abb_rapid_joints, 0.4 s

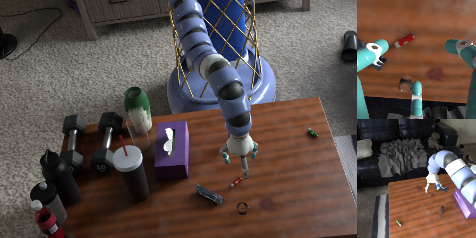R joints -31 19 10 14 12 -38 -49, 840 34 104, 0 0 -100, 40 92 0, 88, tips 0 -52 147, 45 26 147, -45 26 147. Torso joints 258. Camera 1875 -18 1404, -70 -9 -71, 2 99 -15
MoveAbsJ [-30.5,18.7,10.4,13.9,12.1,-37.5,-48.9], vmax, fine, tool0;
g_MoveTo 88.4;
Set_thumb [0.0,-52.3,146.6];
Set_index [45.1,26.2,146.8];
Set_middle [-45.0,26.2,146.9];
Set_torso [257.9];

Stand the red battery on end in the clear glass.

MoveAbsJ [-29.4,18.6,9.5,13.9,11.2,-37.5,-48.8], vmax, fine, tool0;
g_MoveTo 89.1;
Set_thumb [0.0,-52.5,146.7];
Set_index [45.3,26.4,146.9];
Set_middle [-45.3,26.4,146.9];
Set_torso [220.7];
